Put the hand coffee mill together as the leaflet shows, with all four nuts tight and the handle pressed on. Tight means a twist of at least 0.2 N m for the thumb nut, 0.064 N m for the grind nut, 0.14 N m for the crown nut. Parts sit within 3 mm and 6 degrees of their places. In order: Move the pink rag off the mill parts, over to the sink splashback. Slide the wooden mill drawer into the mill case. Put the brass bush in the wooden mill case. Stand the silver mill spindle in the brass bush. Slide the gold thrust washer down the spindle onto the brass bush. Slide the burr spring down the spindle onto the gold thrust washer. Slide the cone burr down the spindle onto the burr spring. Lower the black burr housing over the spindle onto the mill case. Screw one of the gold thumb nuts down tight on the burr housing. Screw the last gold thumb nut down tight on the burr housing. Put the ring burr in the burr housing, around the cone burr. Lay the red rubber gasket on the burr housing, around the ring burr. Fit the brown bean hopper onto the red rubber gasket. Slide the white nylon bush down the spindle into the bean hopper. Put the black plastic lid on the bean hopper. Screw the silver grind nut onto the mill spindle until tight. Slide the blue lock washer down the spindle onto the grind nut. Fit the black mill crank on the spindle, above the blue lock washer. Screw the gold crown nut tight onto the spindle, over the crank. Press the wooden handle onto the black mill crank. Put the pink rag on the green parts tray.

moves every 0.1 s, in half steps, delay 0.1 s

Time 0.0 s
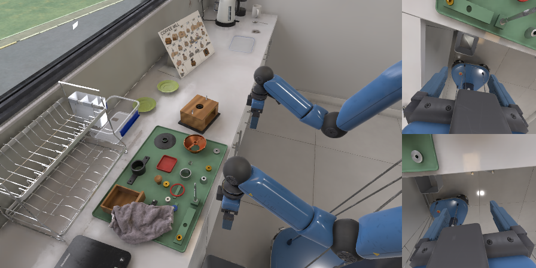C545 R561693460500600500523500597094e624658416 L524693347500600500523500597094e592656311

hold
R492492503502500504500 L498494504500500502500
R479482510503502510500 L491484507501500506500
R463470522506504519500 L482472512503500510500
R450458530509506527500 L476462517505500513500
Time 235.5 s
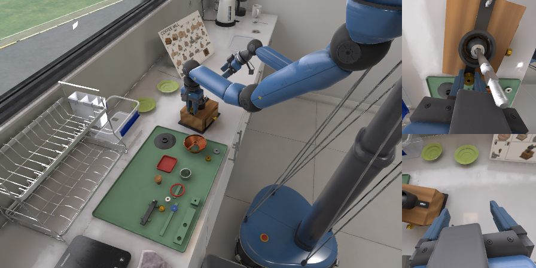C545 R528687543436575513520500598094e627652485 L491698481500600500581500442024e546634423

L496506500500604500500
L496504500500604500500
L494504499500604500500
L494504499500600500500
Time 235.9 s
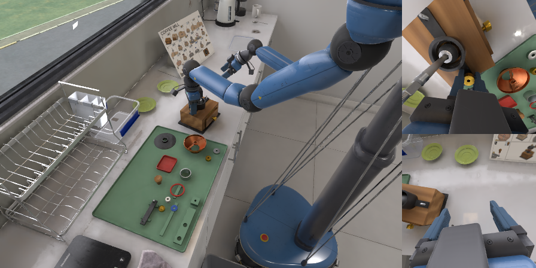C545 R528687543436575513520500598094e627652485 L491698480501600500517500401024e546634423

L494504499500582500500
L494504501500560500500
L494504501500532500500
hold
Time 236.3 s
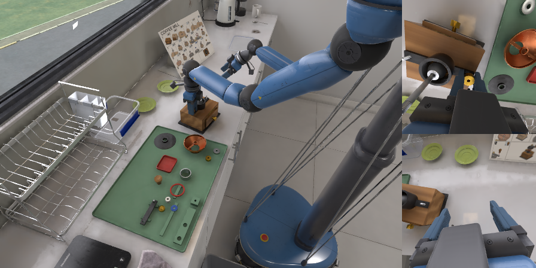C545 R528687543436575513520500598094e627652485 L491698480501600500457500410024e546634423

L494504501500502502500
hold
hold
L494504501500500500514
L494504501500500500513
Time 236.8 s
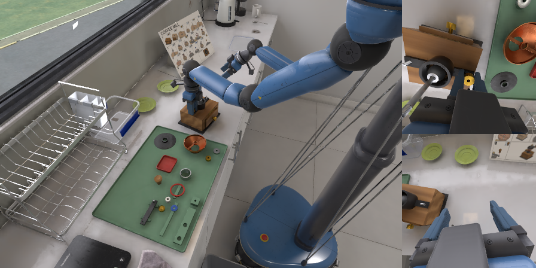C545 R528687543436575513520500598094e627652485 L491698480501600499453500412024e546634423

hold
hold
hold
hold
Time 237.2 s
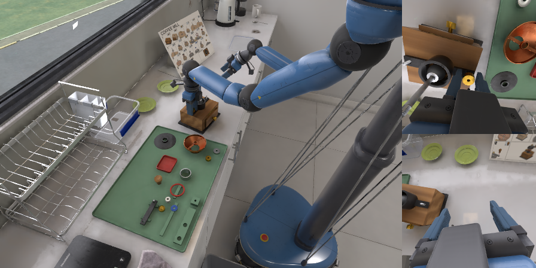C545 R528687543436575513520500598094e627652485 L490699480501600499453500412037e545633423

hold
hold
hold
hold
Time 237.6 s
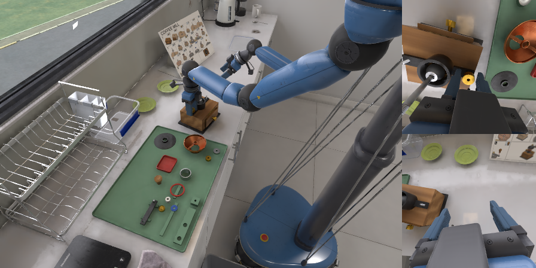C545 R528687543436575513520500598094e627652485 L490699480501600499453500412037e545633423

L500502500500478500500
L500502500500454500500
L500500500500428500500
L500498500500408502500
